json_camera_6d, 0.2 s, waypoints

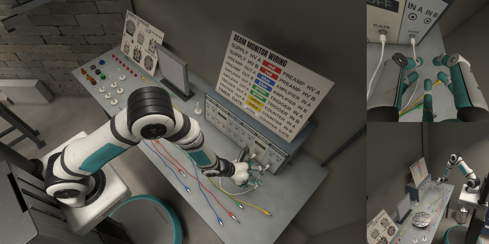R 308 233 942, 82 28 49, -9 92 -37, 42, tips 0 -29 147, 28 -9 147, 17 24 147, -17 23 147, -28 -9 146. Base. Camera 1064, -7 -56 -82
{"arm": {"position": [0.308, 0.233, 0.942], "rotation": [0.561, -0.260, -0.786, -0.093, 0.923, -0.372], "gripper": 0.042, "thumb": [0.000, -0.029, 0.147], "index": [0.028, -0.009, 0.147], "middle": [0.017, 0.024, 0.147], "ring": [-0.017, 0.023, 0.147], "little": [-0.028, -0.009, 0.146]}, "base": [0.000, 0.000, 0.000]}

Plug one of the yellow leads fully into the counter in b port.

{"arm": {"position": [0.318, 0.255, 0.934], "rotation": [0.526, -0.197, -0.827, -0.238, 0.900, -0.366], "gripper": 0.042, "thumb": [0.000, -0.029, 0.147], "index": [0.028, -0.009, 0.147], "middle": [0.017, 0.024, 0.147], "ring": [-0.017, 0.023, 0.146], "little": [-0.028, -0.009, 0.146]}, "base": [0.000, 0.000, 0.000]}
